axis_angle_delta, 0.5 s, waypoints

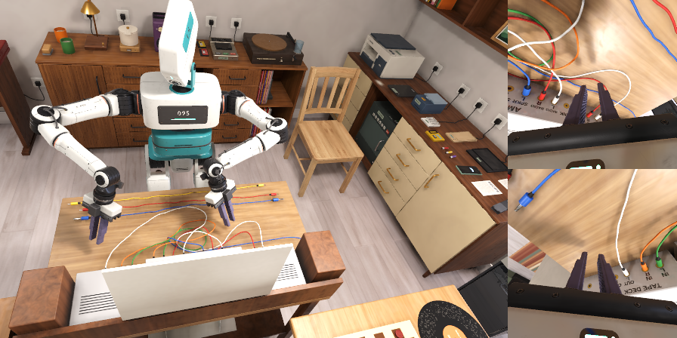R 545 -341 86, 32 -27 -91, 64 76 0, 23. L 530 153 86, 32 27 -91, -67 75 -1, 23. Base. Camera 1222 -79 1151, -65 27 -71, 23 96 16

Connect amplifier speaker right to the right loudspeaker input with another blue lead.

right position: -7.7 -2.3 -0.7; rotation: 0.00 0.00 -1.00 32.6
left position: -7.0 14.4 -0.7; rotation: 0.01 0.01 1.00 33.1
base: 0.0 0.0 0.0
